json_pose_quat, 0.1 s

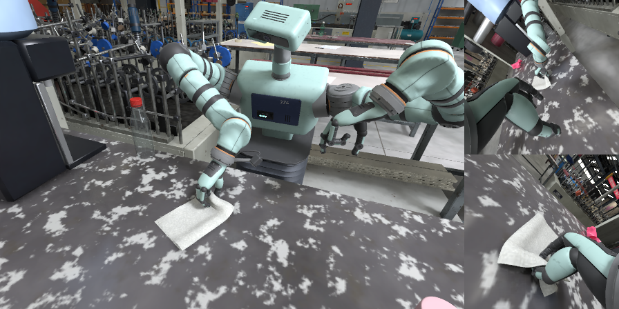R 627 -59 9, 1 -1 -100, 90 -43 2, 0, tips 14 31 101, 15 46 101, 5 36 59. L 545 216 192, 0 0 -100, -31 95 0, 36, tips 13 -6 105, 13 -72 105, 5 -37 62. Camera 1053 154 452, -80 -29 -52, -36 93 2
{"right": {"position": [0.627, -0.059, 0.009], "rotation": [0.006, 0.847, 0.532, 0.005], "gripper": 0.000, "thumb": [0.014, 0.031, 0.101], "index": [0.015, 0.046, 0.101], "middle": [0.005, 0.036, 0.059]}, "left": {"position": [0.545, 0.216, 0.192], "rotation": [0.000, -0.155, 0.988, -0.001], "gripper": 0.036, "thumb": [0.013, -0.006, 0.105], "index": [0.013, -0.072, 0.105], "middle": [0.005, -0.037, 0.062]}}

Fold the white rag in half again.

{"right": {"position": [0.630, -0.060, 0.009], "rotation": [0.010, 0.847, 0.532, 0.007], "thumb": [0.014, 0.032, 0.102], "index": [0.014, 0.046, 0.102], "middle": [0.005, 0.036, 0.057]}, "left": {"rotation": [0.001, -0.155, 0.988, -0.001], "thumb": [0.013, -0.005, 0.105], "middle": [0.005, -0.037, 0.063]}}
